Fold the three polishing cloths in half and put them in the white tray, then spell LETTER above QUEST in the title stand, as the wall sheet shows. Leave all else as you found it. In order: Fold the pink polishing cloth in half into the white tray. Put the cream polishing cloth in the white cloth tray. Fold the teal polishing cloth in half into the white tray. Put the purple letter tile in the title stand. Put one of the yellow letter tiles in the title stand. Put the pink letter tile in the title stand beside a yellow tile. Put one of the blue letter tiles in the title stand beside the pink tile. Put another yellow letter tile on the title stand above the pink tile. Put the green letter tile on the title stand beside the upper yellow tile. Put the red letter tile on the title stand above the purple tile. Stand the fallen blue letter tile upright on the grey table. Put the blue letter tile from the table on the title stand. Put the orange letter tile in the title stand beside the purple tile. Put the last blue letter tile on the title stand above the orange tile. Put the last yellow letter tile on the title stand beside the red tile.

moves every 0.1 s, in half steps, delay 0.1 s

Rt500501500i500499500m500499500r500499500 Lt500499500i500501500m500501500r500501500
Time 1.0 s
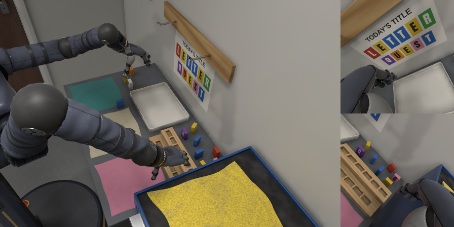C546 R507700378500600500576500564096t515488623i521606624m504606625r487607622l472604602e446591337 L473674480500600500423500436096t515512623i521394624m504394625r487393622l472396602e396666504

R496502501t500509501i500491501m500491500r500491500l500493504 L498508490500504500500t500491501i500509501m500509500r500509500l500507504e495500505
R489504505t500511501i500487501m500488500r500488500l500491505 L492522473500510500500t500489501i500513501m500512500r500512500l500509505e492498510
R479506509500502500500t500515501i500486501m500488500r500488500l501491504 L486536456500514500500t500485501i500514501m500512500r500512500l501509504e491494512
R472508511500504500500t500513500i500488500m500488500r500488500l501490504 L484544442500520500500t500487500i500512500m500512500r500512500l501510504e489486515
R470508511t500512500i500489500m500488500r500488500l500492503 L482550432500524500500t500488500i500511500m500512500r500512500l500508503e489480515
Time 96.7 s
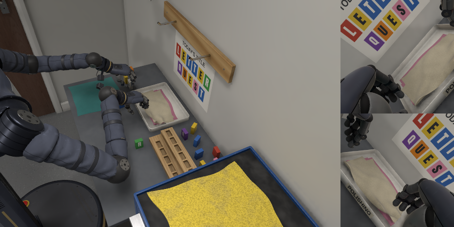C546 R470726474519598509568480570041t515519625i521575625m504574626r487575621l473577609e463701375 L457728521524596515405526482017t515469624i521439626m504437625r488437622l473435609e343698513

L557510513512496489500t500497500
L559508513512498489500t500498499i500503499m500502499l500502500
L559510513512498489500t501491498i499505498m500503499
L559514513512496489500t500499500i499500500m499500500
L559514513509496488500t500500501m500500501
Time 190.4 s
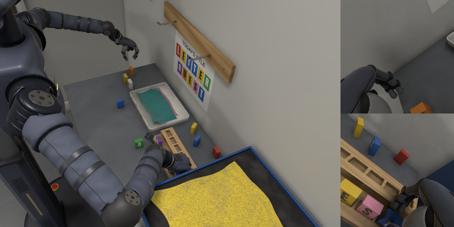C546 R518738399501600500590499544026t515527624i523567625m507568625r490541562l478540555e480653318 L451724575501600500411500454032t515477624i524429625m506429626r490460566l479461559e354655547

R500476500i500501500r500500502
R500484500r500500502l500500502
Rr500500502
hold
Rl500500501
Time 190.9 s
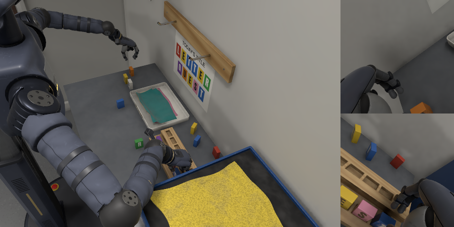C546 R518732399501600500590499544026t515527624i523567625m506568625r490541565l479539559e479650317 L451724575501600500411500454032t515477624i524429625m506429626r490460566l479461559e354655547

hold
R500490502t500497500i500502500m500502500e504490501
R503474503500502500500
R508468515500510500500
R513476530500520500500
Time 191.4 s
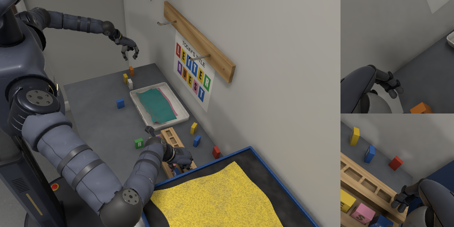C546 R518729400501600500591499542030t515524624i523569625m506570625r490540566l478539560e480648317 L451724575501600500411500454032t515477624i524429625m506429626r490460566l479461559e354655547

R518488543500526502500
R524496548500528500500
R526502549500530500500
R526502549500532500500
R524500548498532500500e531516571
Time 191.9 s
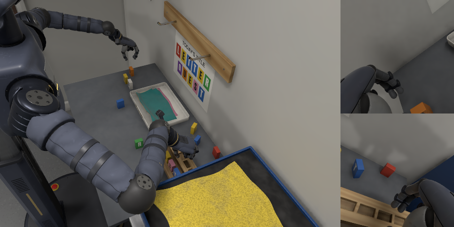C546 R524727412500600501598500518031t515524624i523569625m506570625r490540566l478539560e487654329 L451724575501600500411500454032t515477624i524429625m506429626r490460566l479461559e354655547

R524496548498530500500e527514572
R525496547500530498500e520518569
R525498547500530498500
R525498547500532500500
R525498547500532500500
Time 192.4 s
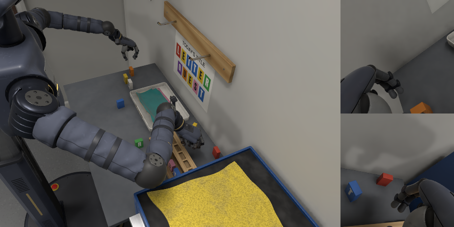C546 R531726426500600500599500488031t515524624i523569625m506570625r490540566l478539560e494659348 L451724575501600500411500454032t515477624i524429625m506429626r490460566l479461559e354656547

R525498547500530500500
R524498548500530500500
R523500546500530498500
R524498548500530498500
R521504544500528500500
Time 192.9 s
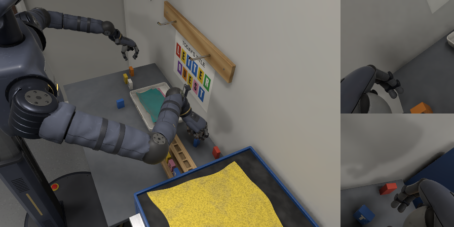C546 R538726439500600500591500459031t515524624i523569625m506570625r490540566l478539560e495662370 L451724575501600500411500454032t515477624i524429625m506429626r490460566l479461559e354655547

R518518535500526500500
R513530522500518498500
R506536509e491508531
R500530502
R500514500500500500500
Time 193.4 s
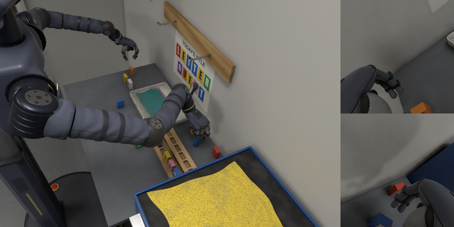C546 R542733446500600500583500444031t515524624i523569625m506570625r490540566l478539560e491665387 L451724575501600500411500454032t515477624i524429625m506429626r490460566l479461559e354655547

hold
hold
hold
R500510500500498500500
R498522500
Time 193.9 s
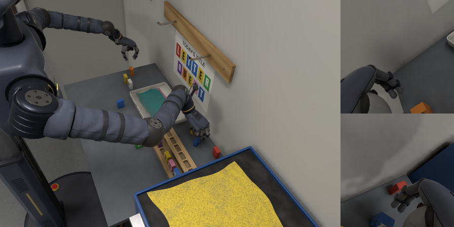C546 R542734446500600500583500444031t515524624i523569625m506570625r490540566l478539560e491665387 L451724575501600500411500454032t515477624i524429625m506429626r490460566l479461559e354655547

R498532500500498500500
R500536502
R500530502500498500500
R500518500
R502508500
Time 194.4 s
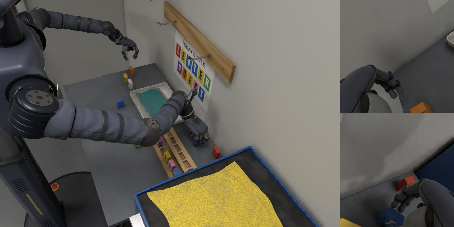C546 R542742447500600500584500446031t515524624i523569625m506570625r490540566l478539560e489668390 L451724575501600500411500454032t515477624i524429625m506429626r490460566l479461559e354655547

hold
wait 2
Rt500506500i500496500m500496500
R500500498
Ri500496500m500496500
Rt500505500i500496500m500496500
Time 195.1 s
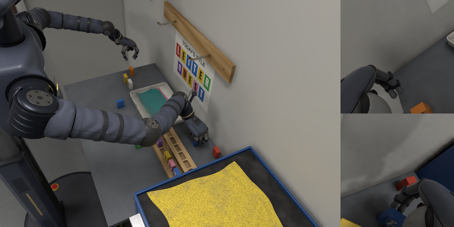C546 R542743446500600500584500446024t515528624i523567625m506567625r490540566l478539560e488669390 L451724575501600500411500454032t515477624i524429625m506429626r490460566l479461559e354655547

Rt500504500i500496500m500496500
Rt500504500i500496500m500496500
Rt500504500i500495500m500496500
Rt500501500i500499500m501500500
Rt500507498i500498499m500498499r500500499l501500499
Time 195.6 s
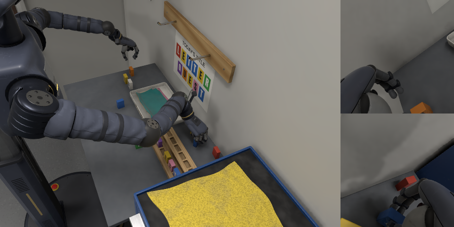C546 R542743446500600500584500446015t515532625i524562626m506562625r490540566l478539560e488669390 L451724575501600500411500454032t515477624i524429625m506429626r490460566l479461559e354655547

Rt501512496i499496498m500496498r500500497l501500497
Rt501515495i499493498m499494498
Rm500494497r500500497l501500497
Ri499492498m500492497r500500497l501500497
hold
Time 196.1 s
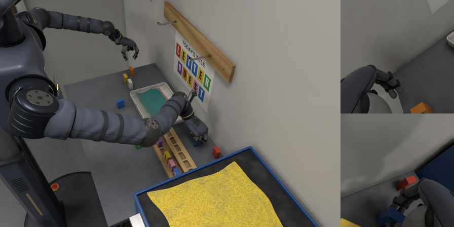C546 R542743446500600500584500446014t515534624i524562626m506563625r490540563l479539557e488669390 L451724575501600500411500454032t515477624i524429625m506429626r490460566l479461559e354655547

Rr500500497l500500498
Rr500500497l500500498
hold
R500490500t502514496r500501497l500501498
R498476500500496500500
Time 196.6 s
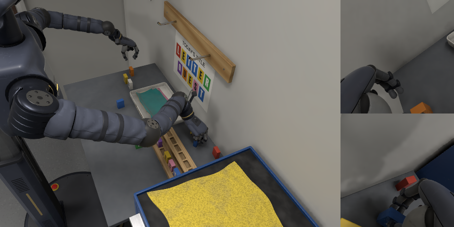C546 R542743446500600500584500446013t515534624i524562625m507562625r490540559l479539553e488669390 L451724575501600500411500454032t515477624i524429625m506429626r490460566l479461559e354655547

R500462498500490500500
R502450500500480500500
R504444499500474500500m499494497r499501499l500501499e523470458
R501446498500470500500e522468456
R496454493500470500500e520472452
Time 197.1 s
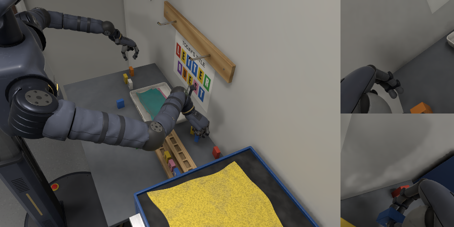C546 R542732446500600500591500458013t515533624i524562625m507562625r490541557l479540551e493664383 L451724575501600500411500454032t515477624i524429625m506429626r490460566l479461559e354655547

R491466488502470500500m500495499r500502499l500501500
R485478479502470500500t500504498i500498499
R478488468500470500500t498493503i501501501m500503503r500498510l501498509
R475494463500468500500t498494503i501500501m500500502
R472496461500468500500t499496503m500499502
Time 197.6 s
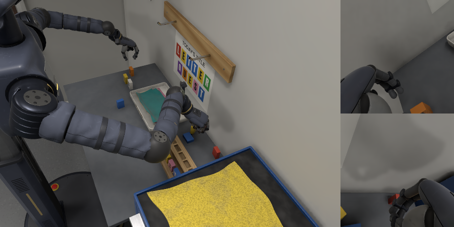C546 R539723442501600500599499486000t516545621i523556624m506556623r490542558l478541552e496659367 L451724575501600500411500454032t515477624i524429625m506429626r490460566l479461559e354655547

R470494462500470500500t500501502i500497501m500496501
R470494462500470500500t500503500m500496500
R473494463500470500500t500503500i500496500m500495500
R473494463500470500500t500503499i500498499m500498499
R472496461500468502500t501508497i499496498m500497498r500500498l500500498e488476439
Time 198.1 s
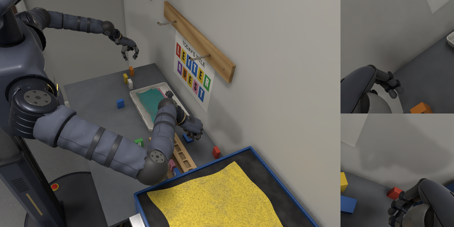C546 R531722431502600500599498516000t515542624i524554626m506553626r490540566l479539560e494656348 L451724575501600500411500454032t515477624i524429625m506429626r490460566l479461559e354655547

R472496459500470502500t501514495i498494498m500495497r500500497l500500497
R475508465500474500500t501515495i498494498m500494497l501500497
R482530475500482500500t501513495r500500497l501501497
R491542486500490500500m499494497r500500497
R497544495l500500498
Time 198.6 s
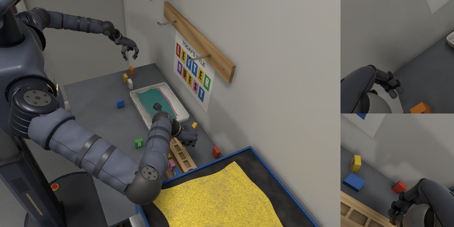C546 R524724422502600501591498541000t515545624i523553625m507552625r490540563l479539557e490653334 L451724575501600500411501454032t515477624i524429625m506429626r490460566l479461559e354656547

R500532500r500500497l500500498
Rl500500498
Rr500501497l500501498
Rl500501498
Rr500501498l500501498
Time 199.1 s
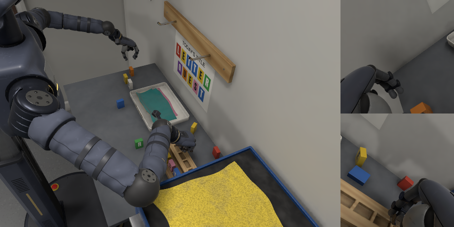C546 R524730421502600501591498542000t515545624i523553625m506551625r490540559l479540553e489656334 L451724575501600500411500454032t515477624i524429625m506429626r490460566l479461559e354655547

R501500506500504500500t501509496i499496498m500496498r500500499l500500499
R506498517502512501500t500497500i500504500m500505500r500500502l500500502
R511496530504520501500t500483501i501513501m500515501r500499506l500499504
R516496541504528499500t500479501i501513500m500516500l501498507
R515498548504532499500i500513500m500513501e514518560
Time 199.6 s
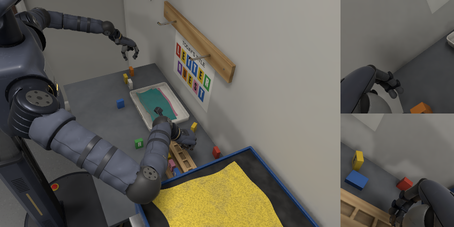C546 R525730426501600503595498532008t515537624i524560626m506560625r490540561l478540555e491659341 L451724575501600500411500454032t515477624i524429625m506429626r490460566l479461559e354656547

R515496548506532499500i500507500m500506500r500500502l501499504e513516563
R517496547506532499500r500500502e510518561
R517498547506534501500r500500502l500500501e507520566
R517496547506534499500
R515498546504532499500r500501501
